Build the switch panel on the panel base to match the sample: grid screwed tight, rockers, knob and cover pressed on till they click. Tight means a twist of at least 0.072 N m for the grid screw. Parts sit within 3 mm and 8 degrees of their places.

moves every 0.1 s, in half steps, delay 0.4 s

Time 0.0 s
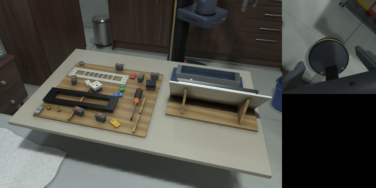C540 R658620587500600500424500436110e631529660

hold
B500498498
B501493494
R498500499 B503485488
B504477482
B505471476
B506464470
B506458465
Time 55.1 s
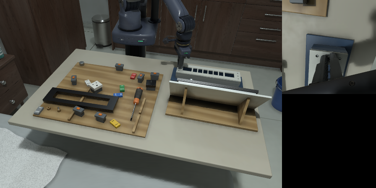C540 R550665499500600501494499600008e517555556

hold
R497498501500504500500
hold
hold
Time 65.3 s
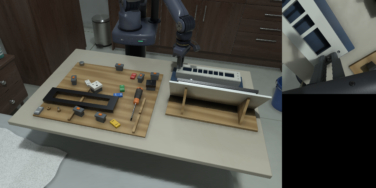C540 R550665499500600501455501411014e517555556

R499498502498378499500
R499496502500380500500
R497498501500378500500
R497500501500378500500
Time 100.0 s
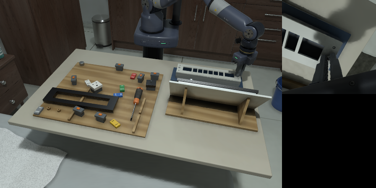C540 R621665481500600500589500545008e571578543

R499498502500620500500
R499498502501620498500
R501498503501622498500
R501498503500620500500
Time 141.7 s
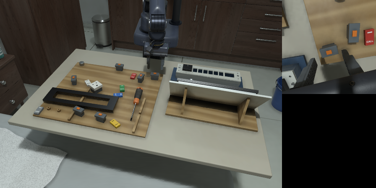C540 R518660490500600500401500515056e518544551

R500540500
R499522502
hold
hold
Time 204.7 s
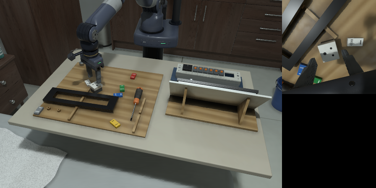C540 R446659465500600500429500571056e483571535

R501544503
R501550503
R501542503
R501524503
hold
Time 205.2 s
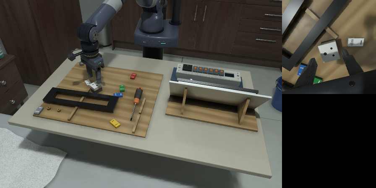C540 R446661465500600500429500571056e483572535

hold
R499498502498500499460
R499498502498500499460
R499498502500500500460
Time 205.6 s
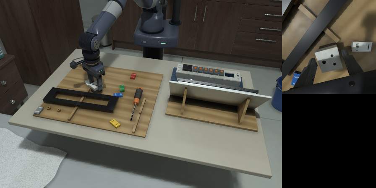C540 R446670465500600500429500571056e482576533

R501498503500500500490
R501498503500500500490
R501498503500500500490
R500498500
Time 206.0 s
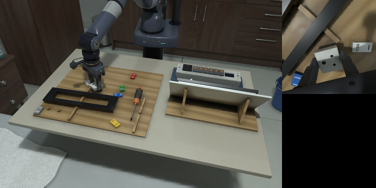C540 R446670465500600500429500571044e481576533

hold
hold
hold
hold
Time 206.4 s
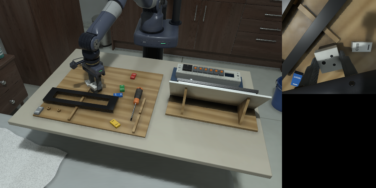C540 R446670466500600500429500571043e481576533

R501466503
R504432501500504500500
R522408504500512500500
R549410507500520500500
R582434509500524500500
R606468514500522500500
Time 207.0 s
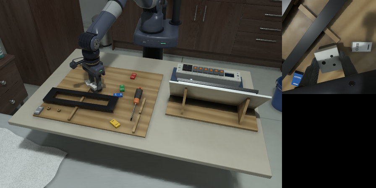C540 R446665465500600500430500571043e482572535

R619490515500520500500
R621496516501520498500
R621498516501522498500
R621498516501520498500
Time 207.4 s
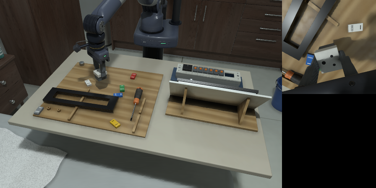C540 R456650467500600500439500579043e489563539

R621500516500520500500
R621500516498520499500
R621498516499520497500
R619498515501520498500
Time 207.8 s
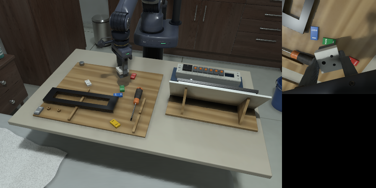C540 R482649469500600500453500588043e502554542

R619500515501520498500
R621500516500520500500
R619500515498520499500
R619500515499520497500
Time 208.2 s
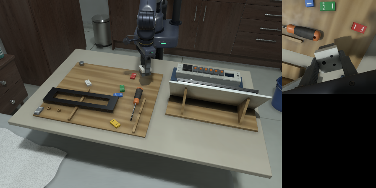C540 R511650473500600500468500595043e517548546

R619498515501520498500
R619498515501520498500
R618500517499520497500
R618500517498520499500
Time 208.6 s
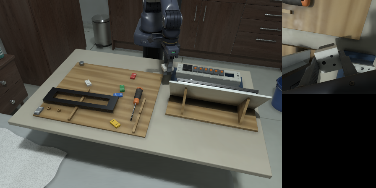C540 R534650475499600500481500598043e526548547

R619498515500520500500
R619500515501520498500
R619500515501520498500
R616500516499520497500
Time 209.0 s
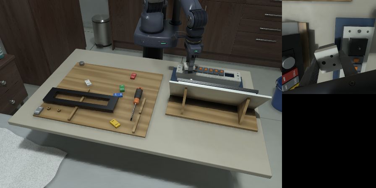C540 R560650478500600500496500600043e538549548

R614502515499520497500
R606508514500518500500
R575520511500512500500
R543528506499506497500
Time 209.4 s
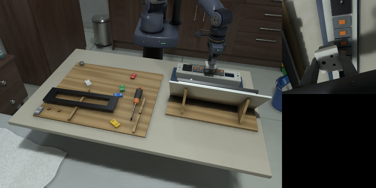C540 R586650481500600500511500599043e551555548

R514518503499502497500
R503506503
hold
hold
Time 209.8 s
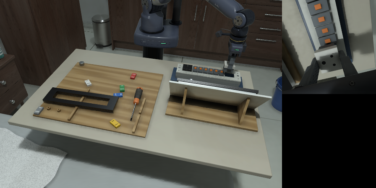C540 R608653484499600500524500597043e562563547

hold
hold
R496496500
hold
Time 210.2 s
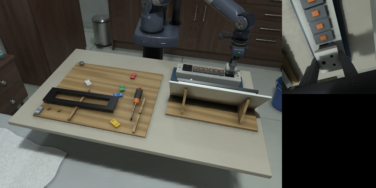C540 R610656484500600499525501597043e564564547

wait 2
R499510502
R502520501502500501500
R502524501
R500520500
R499512502
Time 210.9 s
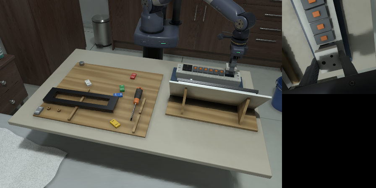C540 R610655484500600499525501597043e563564547

hold
hold
hold
hold
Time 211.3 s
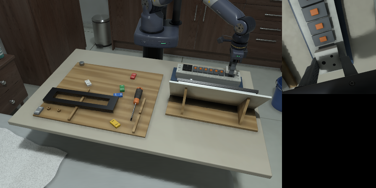C540 R611660483500600500525500597043e565567545

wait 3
R499516504
R499530504500500500515
R499524504500500500510
hold
hold
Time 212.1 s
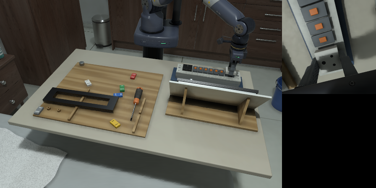C540 R611662484500600500525500597043e565568545

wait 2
R497468501500492500500
R495436502500478500505
R478422502498454499500
R455434506500434500497
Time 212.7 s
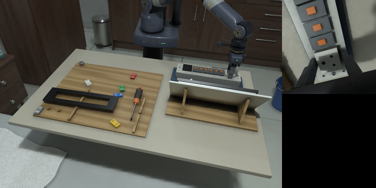C540 R611665484500600500525500597053e566569544

R424458508499424502500
R402482508499420502500
R390496510500420500500
R386500511502422501500
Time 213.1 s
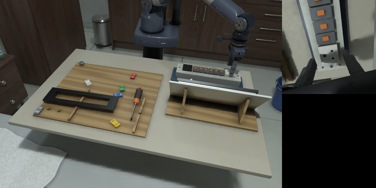C540 R609655484500600500507500600058e563564547

R385500513502422501500
R386500511500420500500
R386500511499420502500
R383502512499420502500
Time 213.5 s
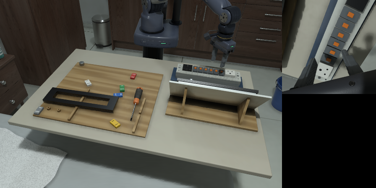C540 R587650486500600500445501583055e549550551

R383502512499420502500
R384500510499422502500
R383500512501420503500
R383502512502420501500
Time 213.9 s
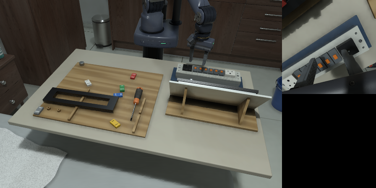C540 R562650488500600500407500538055e536544554

R383502512502420501500
R386500511499422502500
R384500510499420502500
R386502511499420502500
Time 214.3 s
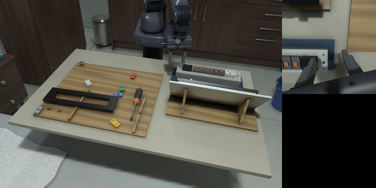C540 R540651490500600500401500487055e528541556

R390508512499420502500
R397514511499424502500
R417532508499440502500
R442546505499462502500
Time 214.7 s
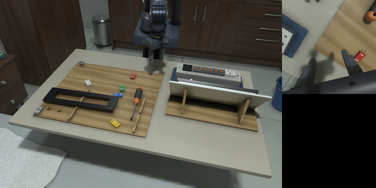C540 R516651492500600500425500434055e517540557

R468552505502480501500
R487544501
R497526501
hold
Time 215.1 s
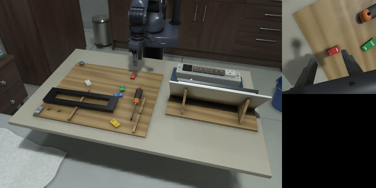C540 R494655494501600500468500405055e508541556

hold
hold
hold
hold
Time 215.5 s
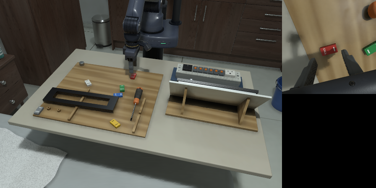C540 R490664494501600501477501403055e505546551

hold
R500500500
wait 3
R501524503
R501548503
R501554503
R499544502
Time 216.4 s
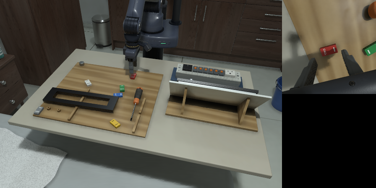C540 R490664494500600500477501403055e505546551

R499524502
hold
R499498502497502501500
R499498502497502501460
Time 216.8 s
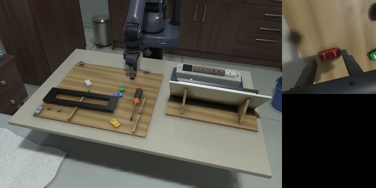C540 R490674494500600501477501403055e503551545

R501498503500500500460
R501498503500500500460
R499500502500500500460
R499500502500500500490
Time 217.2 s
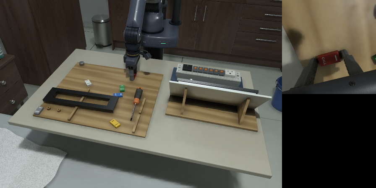C540 R490676494500600500476500403055e503551545

R499498502500500500490
R499498502500500500490
hold
R500500500
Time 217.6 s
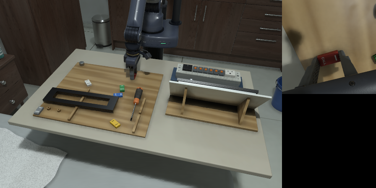C540 R490676494500600500476500403043e503551545

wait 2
R499468502
R501432503
R510404502
R523396501
R556410501
R585434502
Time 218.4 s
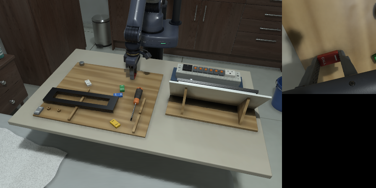C540 R490671494500600500476500403043e504547549

R609464502
R615486503501502498500
R620496500
R618498500
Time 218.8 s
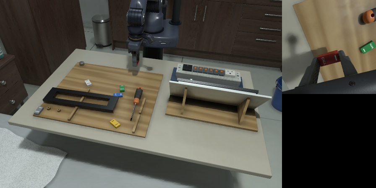C540 R496653494500600499476499403043e509540557

R620498502
R620498502
R618496502
R618498502
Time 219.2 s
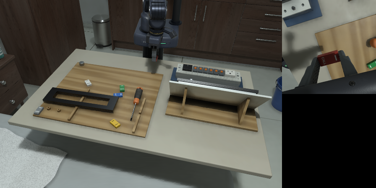C540 R520648494499600500475500403043e520538561

R616500501499502497500
R604504503
R570518502
R538530502
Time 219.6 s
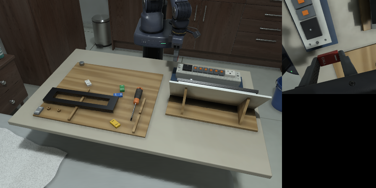C540 R546648494499600500475500403043e530539560

R513520501
R502506501
hold
hold
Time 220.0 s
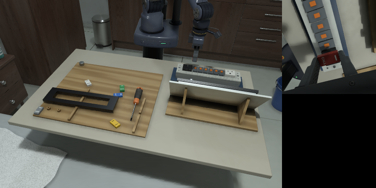C540 R568650495500600500474500403043e540543558

hold
hold
hold
R496498500
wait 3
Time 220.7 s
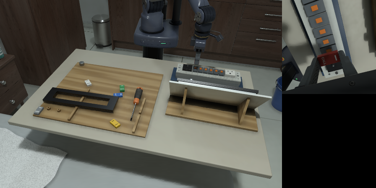C540 R570653494500600500474500403043e542544556

R499522504499500502500
R499544504
R499544504
R499530502499500502500
R499522502
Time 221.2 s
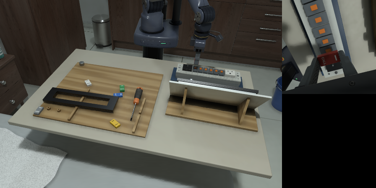C540 R569653494500600500474500403043e541544556

R499516502
R497510503
hold
hold
